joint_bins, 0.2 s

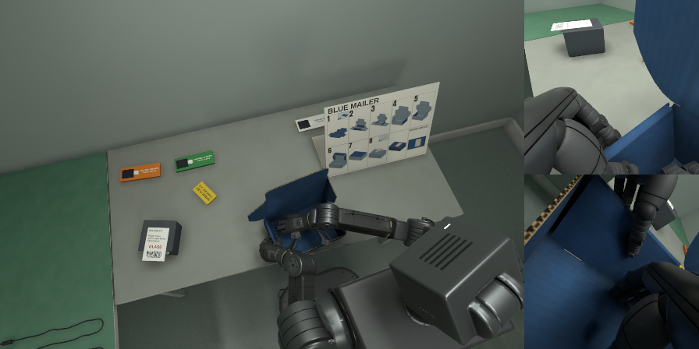R joints 19 12 -60 100 26 -60 -17, 361 98 814, 12 -1 -99, 23 97 2, 72, tips 12 -4 104, 17 79 105, 4 81 105, -10 81 102, -23 80 90. L joints -29 8 -21 130 137 73 -68, 349 192 855, 56 -20 -81, -26 -96 6, 11, tips 15 -14 104, 17 -39 104, 4 -36 105, -10 -38 102, -23 -67 92. Torso joints 796. Base. Camera 128 258 1947, 39 -10 -92, -32 -95 -3

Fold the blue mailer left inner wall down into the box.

128 128 128 128 128 128 128 215 128 129 128 128 128 128 128 128 128 128 128 128 128 128 128 127 129 129 129 130 127 128 0 128 128 128 128 128 128 128 128 128 128 128 128 128 128 128 128 128 128 128
